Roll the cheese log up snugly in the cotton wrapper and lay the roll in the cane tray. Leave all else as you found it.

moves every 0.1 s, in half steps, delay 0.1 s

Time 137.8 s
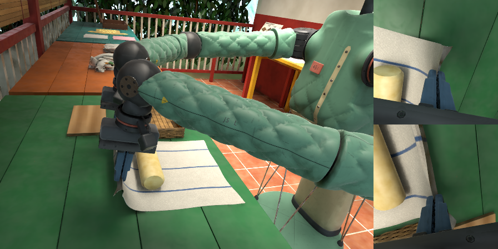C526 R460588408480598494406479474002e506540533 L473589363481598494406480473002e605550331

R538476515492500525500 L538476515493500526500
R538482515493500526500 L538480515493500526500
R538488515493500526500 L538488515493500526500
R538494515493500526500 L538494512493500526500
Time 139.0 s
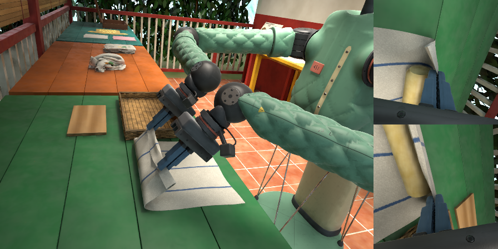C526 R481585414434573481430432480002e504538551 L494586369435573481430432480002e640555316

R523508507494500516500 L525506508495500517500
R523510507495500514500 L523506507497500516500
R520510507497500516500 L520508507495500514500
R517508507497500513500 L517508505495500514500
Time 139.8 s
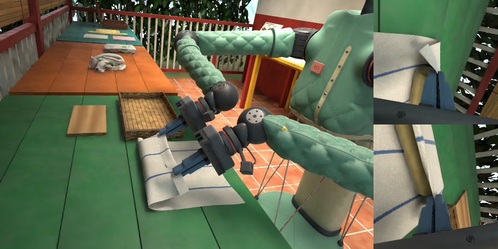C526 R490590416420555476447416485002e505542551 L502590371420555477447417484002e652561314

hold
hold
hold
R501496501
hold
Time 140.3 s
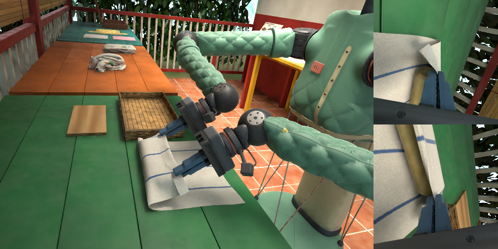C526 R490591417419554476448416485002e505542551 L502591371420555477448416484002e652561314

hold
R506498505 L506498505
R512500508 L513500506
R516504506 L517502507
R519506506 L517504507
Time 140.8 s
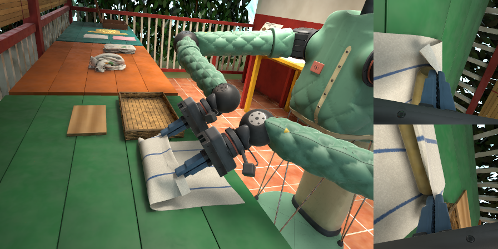C526 R491591417419554476448416485002e505543551 L504591372419555477448416484002e653561314

R522508506 L520510507e501500501
R520510507 L520512507
R517510507 L517510507
R515510508 L515508508
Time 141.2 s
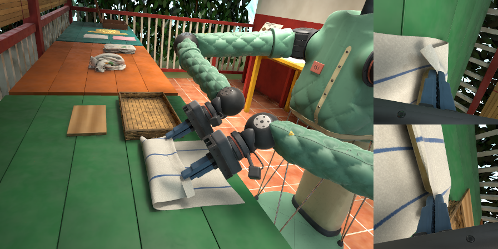C526 R495593418419554476448416486002e505544551 L507593373420555477448416484002e655561314

R512508505 L510508506
R507506504 L507506504
hold
hold
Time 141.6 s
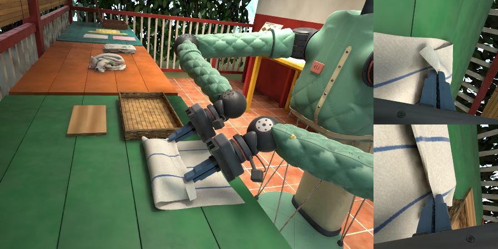C526 R497596419419554476448416485002e505546551 L510596373420555477448416484002e657561314

hold
hold
R503496503500500500520 L501496501500500500520
hold
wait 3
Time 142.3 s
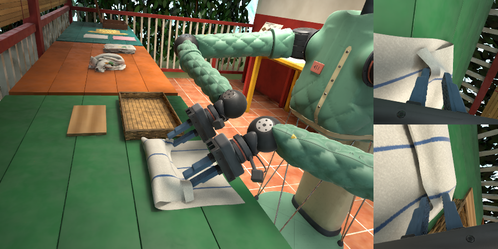C526 R497596419419554476448416485022e505546551 L510596373420555477448416484022e657561313

hold
L502498504
hold
R504498504 L506496505
R510496506 L513494506
R517494507 L517494507
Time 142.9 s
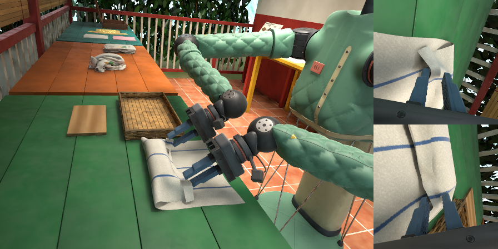C526 R497596419419554476448416485022e505546551 L510596374420555477448416484022e657561313

R523490507 L519492509
R526490507e499488489 L522488509
R526486510e498464485 L526486510
R526482510e497460489 L529482510
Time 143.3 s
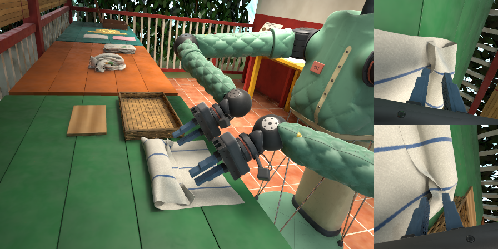C526 R502595420419554476448416486022e505545551 L514595375420555477448416484022e660560313

R526476510e499476489 L527476508
R519482509 L520478507
R509490505
R502496504
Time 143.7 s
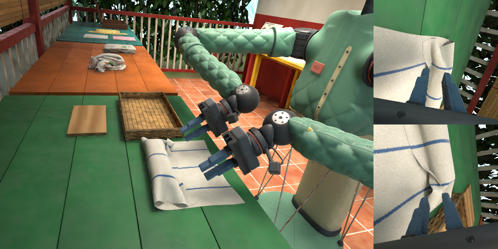C526 R506591422419554476448416485022e504538550 L519591376419555477448416484022e663558312

hold
hold
R501494499503498503500 L507492495499502501500
R500492497507494504500 L512488487499506501500
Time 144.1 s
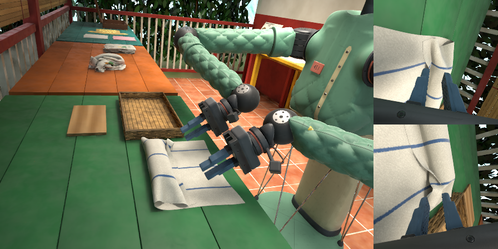C526 R506591422419554476448416485022e504538550 L519591376420555477448416484022e663558312

R501488496514492505500 L517484475500510500500
R500486494519488506540 L521480468500512500500
R498484490522486509540 L523478459500514500500
R497486492523484507540 L523476456500516500500
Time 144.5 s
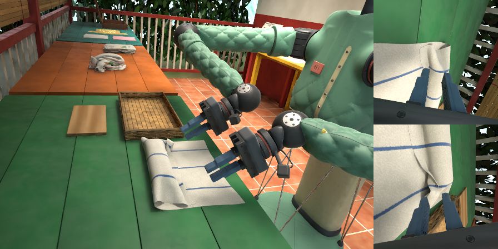C526 R506589420419553476452416474022e504533547 L522588371418554482447416488022e672553310

R498484490525484508540 L521476452500520500500
R498486490525484508540 L518480452500522500500
R498486487525484508532 L518482449500522500500
R498488487525484508500 L518484452500524500500
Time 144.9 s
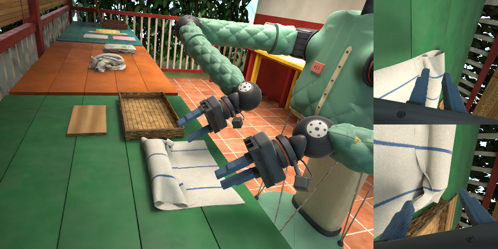C526 R506587418418553477461420454085e505525544 L527585361416554493446416495022e685545309

R498488487523484507500 L517486451500524500500
R496490486523484507500 L516490452500524500500
R496490483525484508500 L513490455500522500500
R496492483525484508500 L512488457500518500500
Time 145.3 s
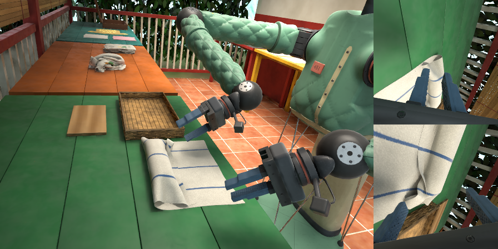C526 R505585414418552476473428436096e506517539 L530582350417555508446416505022e696538310

R496492483523484507500 L508492467500514500500
R496490483523484507500 L506492478500512500500
R495490482525486508500 L502494491
R495492482525486508500
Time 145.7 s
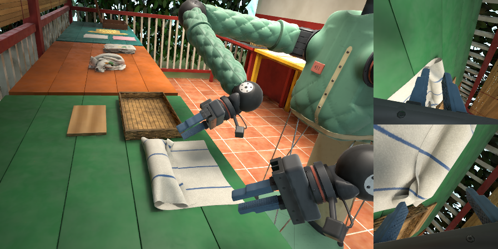C526 R504584411418552476484438423096e507510534 L531581342418555517446416510022e700535310

R495490479525484508500
R493492481525484508500
R492492479526484507500 L502496504
R490492478524484506500
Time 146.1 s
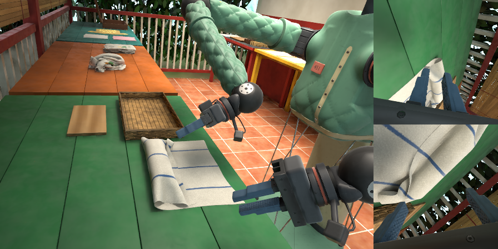C526 R502583405417551476498455411096e510503528 L532581341418555518447416511022e700535310

R488494481525484508500
R485496481525484508500
R476496476525484508500
R467498474523486507500
